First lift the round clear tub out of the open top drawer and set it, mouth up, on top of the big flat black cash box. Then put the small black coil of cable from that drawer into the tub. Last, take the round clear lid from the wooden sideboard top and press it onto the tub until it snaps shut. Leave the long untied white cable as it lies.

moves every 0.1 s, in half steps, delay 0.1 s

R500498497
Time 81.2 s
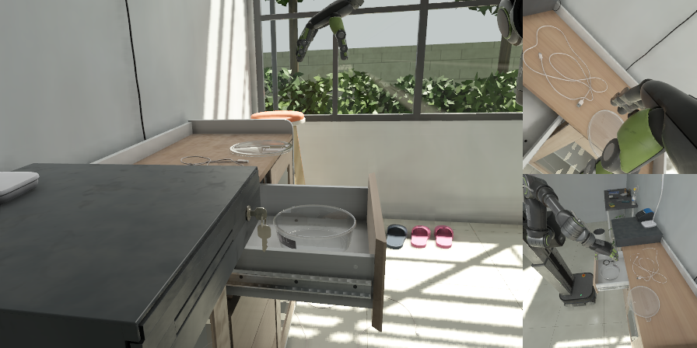C517 R534500492500600500403500522083t516498613i525600610m507602614r489602610l471598591e593430425

R500502497500498500500t500506500i500495502m500494500r500494501l501496502
R501504496500496500500t500512500i500490503m500488500r500489501l501492504
R501512493500490500500t500511500i500490503m500488500r500489501
R499522489500482500500t500510500i500490502m500488500r500488500l500493503
R499530486500476500500t500510500i500489502m500489500r500495500l500492503
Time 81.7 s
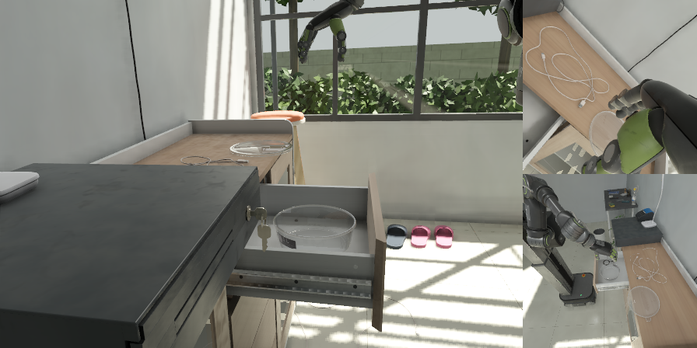C517 R534502491500600500402500517066t516509614i525591612m506591614r489591611l472590594e593430428

R498536485500472500500t500509500m500495500r500495500l500493503
R496538483500470500500t500502500i500498500m500496500r500496500l500497501
R495538482500470500500t500502500i500498500r500496500l501497501
R498536482501470501500t500499500i500501500m500499500
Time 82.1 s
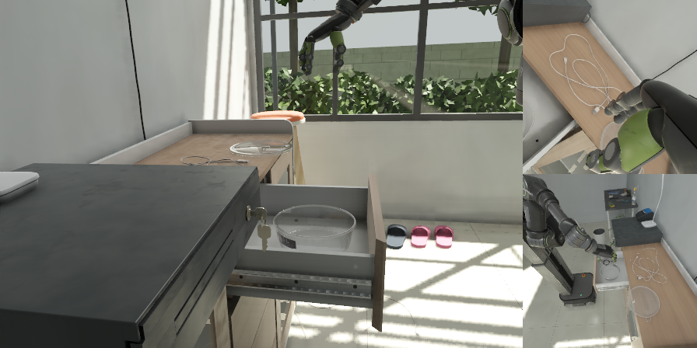C517 R533510489500600500400500497050t516516614i525582614m506583614r489583611l472583597e592429435

R499538480501470501500t501512498i499495500m500497499
R500538482500470500500t500502500i500502500m500499500
R498538485500470500500t500506499i500499500m500498500e492508541
R498538485500470500500t500497500m500501500e492510541
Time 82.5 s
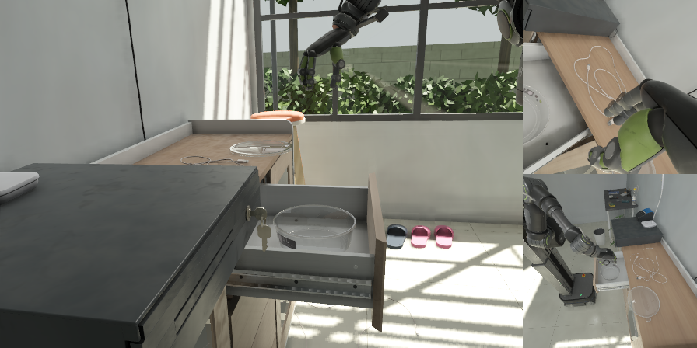C517 R533517485500600500402500478042t517522613i525580614m506581614r489582611l472582598e591430440

R496536483500470500500e489512536
R498538482500470500500m500501500
R495538482500470500500
R496538483500472500500
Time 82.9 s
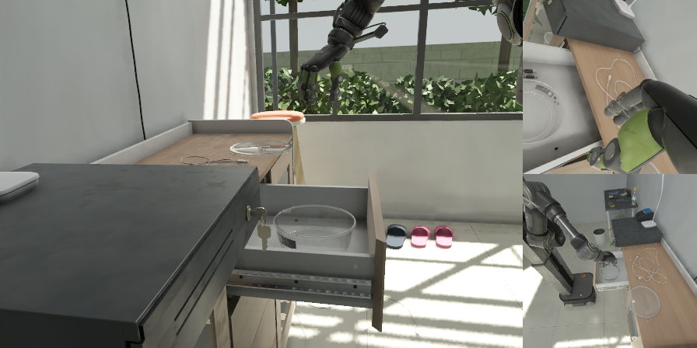C517 R532525483500600500410500457045t517520613i525581614m506581614r489582611l472582598e589433448

R498532485500476500500
R501524487500482500500
R501514490500488500500
R501508493
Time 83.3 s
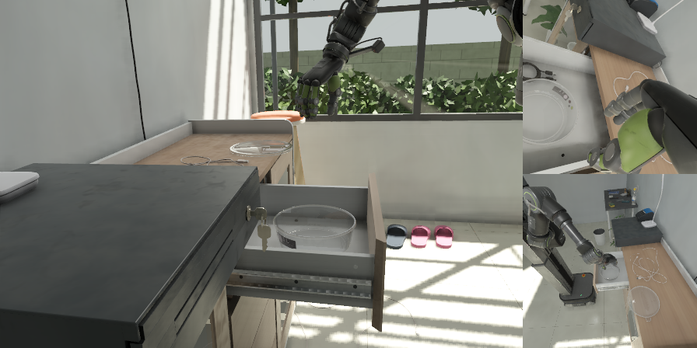C517 R531533480500600500419500441046t517519613i525581614m506581614r489582611l472582598e585437453

R500502497500498500500
hold
R501498499
hold
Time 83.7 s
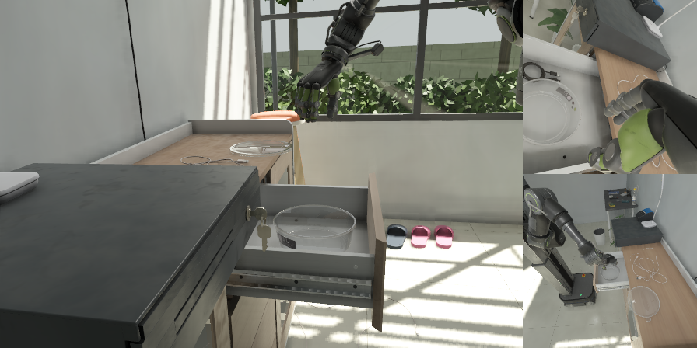C517 R531533479500600499420500440046t517519613i525581614m506581614r489582611l472582598e585437454

R503502497
R503508494501498501500
R505520491499496501500
R508532488497496503500
R511544485497494503500
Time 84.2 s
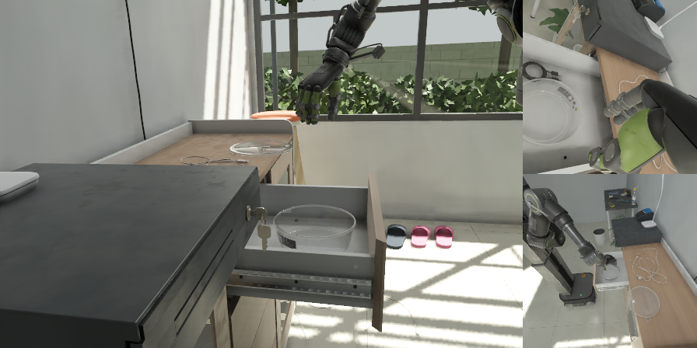C517 R532536478500600499421499438046t517519613i525581614m506581614r489582611l472582598e584438456

R512550481496494504500e499518537
R513552479496494504500
R514554478496492504500
R514558478497492506500
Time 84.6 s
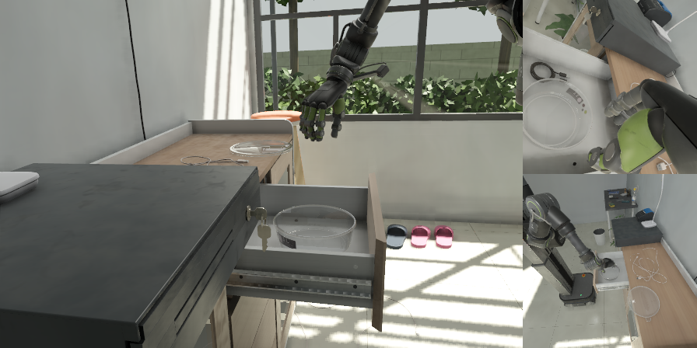C517 R534547475497600496424495435046t517519613i525581614m506581614r489582611l472582598e583443463

R513558477497492506500
R513558477496492504500
R512558478496492504500
R512560481496494504500e496546540
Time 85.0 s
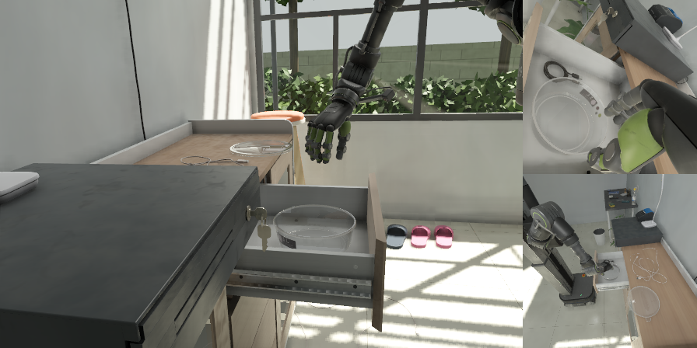C517 R537558471494600493428491431046t517519613i525581614m506581614r489582611l472582598e581448468

R515560481496494504500
R512558481496494504500
R506558484499496504500
R501560490500498503500
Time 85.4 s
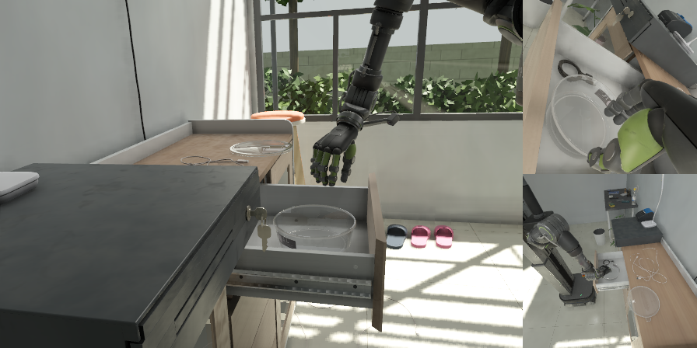C517 R539571467492599490431487428046t517519613i525581614m506581614r489582611l472582598e580458475

R500560494
R498556496
R498550496
R500536497
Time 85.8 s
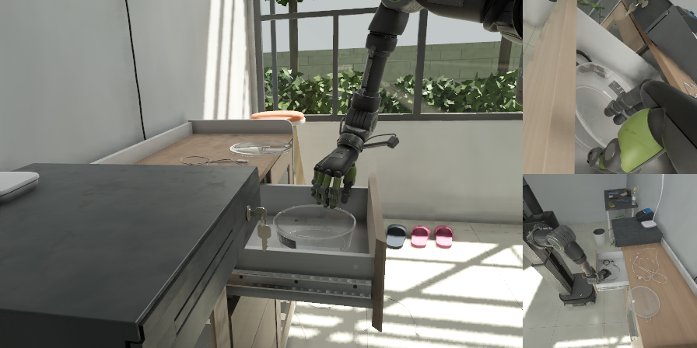C517 R539583466491599489432486428046t517519613i525581614m506581614r489582611l472582598e577469479

R500522497
R501510499
R500504500
hold
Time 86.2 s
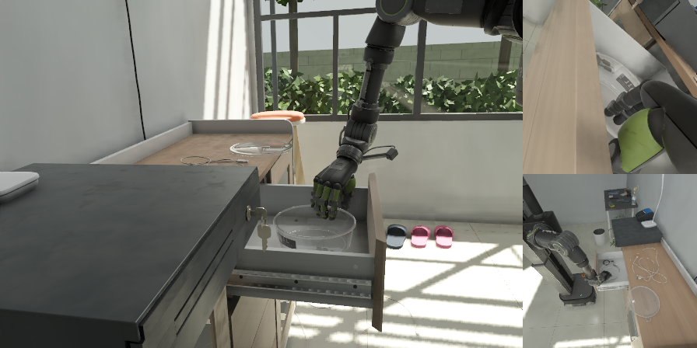C517 R539589465491599490432486428046t517519613i525581614m506581614r489582611l472582598e576475479

hold
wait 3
R501496496
hold
hold
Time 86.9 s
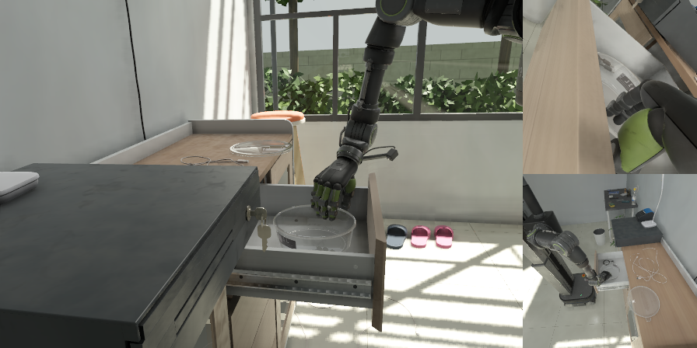C517 R539589465490599490432486428046t517519613i525581614m506581614r489582611l472582598e576475479

Ri500503500
R500500500t500504500i500499500m500495500r500495500l500496501
R500502500i500498500
R501504499m500495500r500495500l500495501
R500504497t500503500m500495500r500495500l500495501
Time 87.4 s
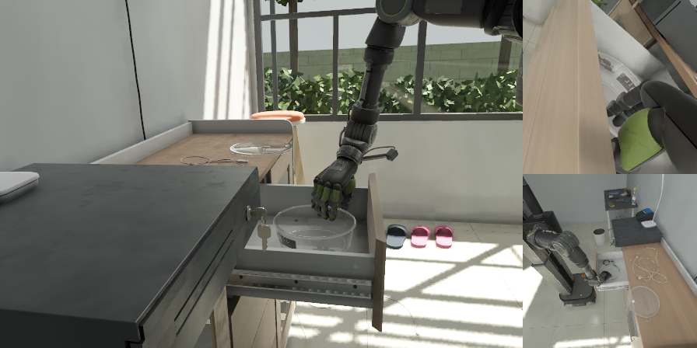C517 R539590465491599490432486428040t517522613i525580614m506577614r489578611l472578598e576475479

Rm500495500r500495500l500496501
Rt500503500i500504500m500495500r500495500l500497500
Rt500503500m500495500r500495500l500496500
Rm500495500r500495500
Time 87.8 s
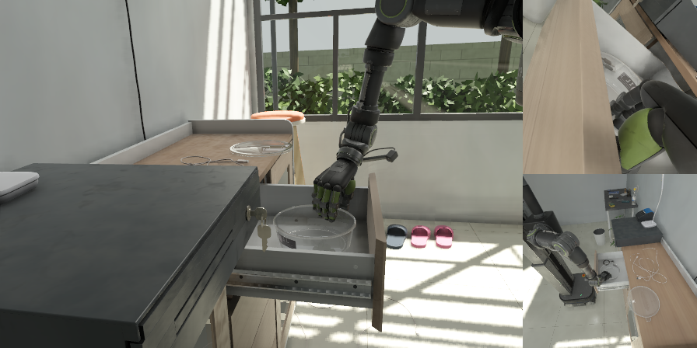C517 R539590465491599490432486428036t517525613i525582614m506572614r489572611l472573599e575476479

Rt499503500m500495500r500495500l500501500
Rt499503500m500495500r500495500
Rt500503500m500495500r500495500
Rt500503500m500495500r500494500
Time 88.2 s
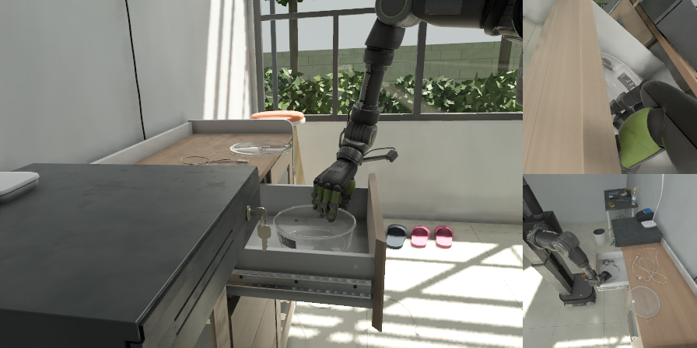C517 R539590465491599490432486428029t516529613i525584614m506565614r489565611l472573599e575476479

Rt500503500m500495500r500494500l500504500
Rt500503500m500495500r500494500
Rt500503500m500495500r500494500
Rt500503500m500495500r500494500
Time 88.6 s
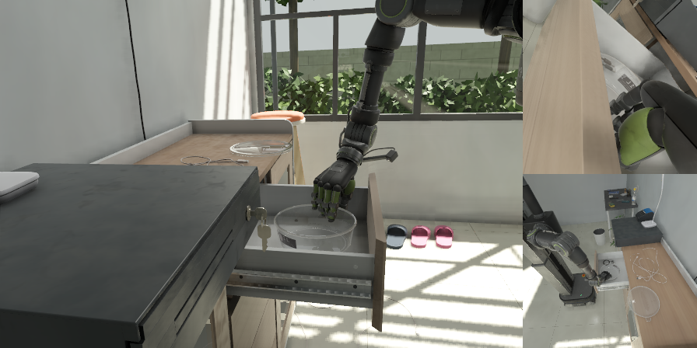C517 R539590465491599490432486428024t516531613i525584614m506560614r489560612l472577599e575476479

Rt500503500m500495500l500501500
Rt500503500
Rt500503501
Rt500504500
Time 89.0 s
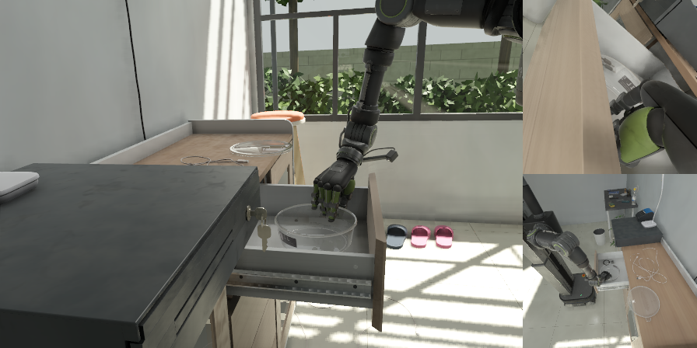C517 R539590465491599490432486428019t516534613i525584614m506555615r489555612l472578598e575476479

Rt500501500i500489500
Ri502488501
Ri501483499
Ri500483498
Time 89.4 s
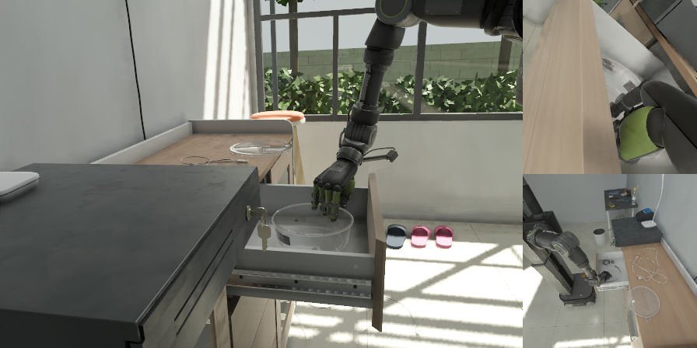C517 R539590465491599490432486428011t516536613i526571614m506554615r489555612l472578598e575476479

Ri498485497
hold
Ri499495498
Ri499494498
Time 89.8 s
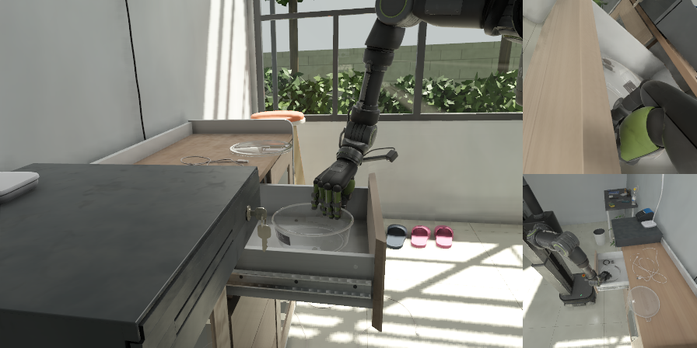C517 R539590465491599490432486428004t516536613i524556611m506554615r489555612l472578598e575476479

Ri499493497
Ri499492496
Ri500494497
Ri500495497
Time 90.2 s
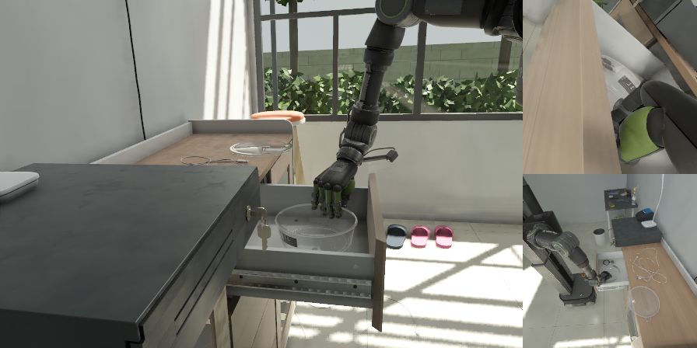C517 R539590465491599490432486428003t516533614i524551608m506554615r489555612l472578598e575476479

Ri499495497
R501498499
R501494499i499494496e506498505
R501488499
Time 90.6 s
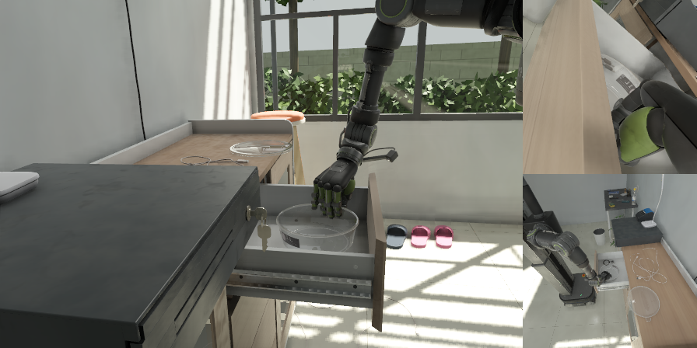C517 R539590465491599490432486428003t516533614i523550608m506554615r489555612l472578598e576476479

R500480497
R500468497
R497454497
R498446496
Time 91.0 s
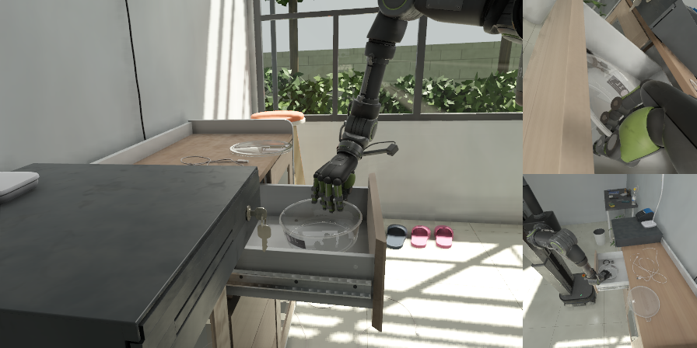C517 R539585465490599490432486428003t515531614i525547606m506554615r489555612l472578598e577472479

R500440494
R500438494
R497438494e515450484
R497438494e516452482
